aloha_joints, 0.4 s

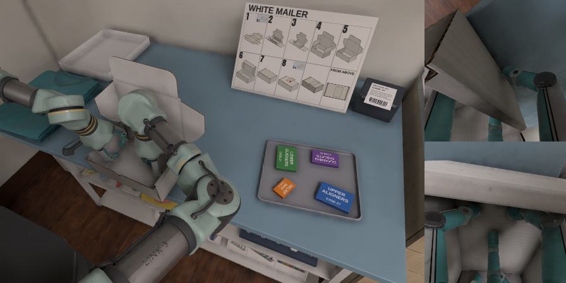R joints 67 18 -67 92 115 -131 -41, 511 -61 875, 2 1 -100, -91 42 -1, 46, tips 0 -33 145, 24 16 144, -28 12 144. L joints 93 27 -107 110 -138 88 152, 515 104 884, 30 2 -95, 0 100 2, 27, tips 0 21 146, 18 -10 147, -19 -11 146. Torso joints 356. Base. Camera 168 -425 1511, 58 30 -76, 40 -91 -6
[1.621, 0.475, -1.874, 1.922, -2.402, 1.539, 2.657, 0.19, 0.000, 0.021, 0.146, 0.018, -0.010, 0.147, -0.019, -0.011, 0.146, 1.170, 0.314, -1.176, 1.612, 2.003, -2.287, -0.707, 0.32, 0.000, -0.033, 0.145, 0.024, 0.016, 0.144, -0.028, 0.012, 0.144, 0.356, 0.000, 0.000, 0.000]

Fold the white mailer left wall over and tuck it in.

[1.727, 0.490, -1.797, 1.851, -2.082, 1.640, 2.403, 0.30, 0.000, 0.029, 0.146, 0.026, -0.015, 0.147, -0.026, -0.015, 0.146, 1.141, 0.313, -1.176, 1.598, 1.985, -2.283, -0.729, 0.38, 0.000, -0.035, 0.146, 0.030, 0.017, 0.146, -0.030, 0.017, 0.146, 0.356, 0.000, 0.000, 0.000]
